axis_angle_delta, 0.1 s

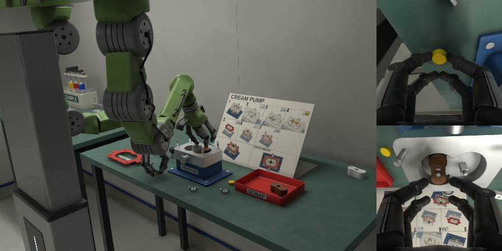R 506 -28 993, 38 -1 -93, 1 100 0, 33, tips 18 -25 147, 18 25 147, -18 24 146, -18 -25 147. L 349 84 884, -10 -36 -93, 97 -25 0, 19, tips 18 17 147, 18 -18 147, -18 -7 143, -18 7 143. Base. Camera -457 -998 1465, 65 71 -29, 72 -69 -7

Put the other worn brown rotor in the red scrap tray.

right position: 0.0 0.0 0.0; rotation: 0.33 -0.36 0.87 0.1; thumb: 0.0 0.0 0.0; index: 0.0 0.1 0.0; middle: 0.0 0.0 0.0; ring: 0.0 0.0 0.0
left position: 0.0 0.0 -0.4; rotation: -0.50 -0.28 -0.82 0.7; gripper: 0.4; thumb: 0.0 -0.5 -0.2; index: 0.0 0.8 -0.2; middle: 0.0 -0.2 0.1; ring: 0.0 0.2 0.1
base: 0.0 0.0 0.0
